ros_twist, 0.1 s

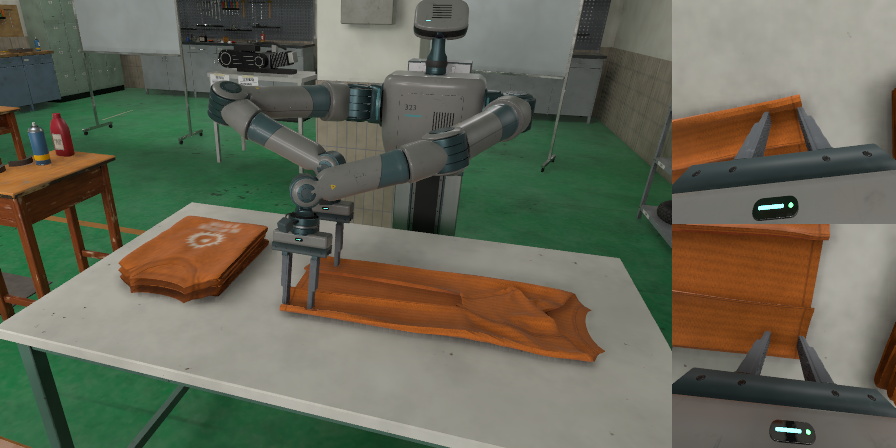R 484 -213 18, 10 0 -99, 0 -100 0, 50. L 696 -215 19, 21 -1 -98, 0 -100 1, 50. Base. Camera 1552 116 627, -88 -25 -41, -28 96 1

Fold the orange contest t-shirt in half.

right_twist: {linear: {x: 0.001, y: 0.005, z: -0.003}, angular: {x: 0.00, y: 0.00, z: 0.00}}
right_gripper: {position: 0.050}
left_twist: {linear: {x: 0.002, y: 0.004, z: -0.002}, angular: {x: 0.00, y: 0.00, z: 0.00}}
left_gripper: {position: 0.050}
cmd_vel: {linear: {x: 0.000, y: 0.000}, angular: {z: 0.00}}
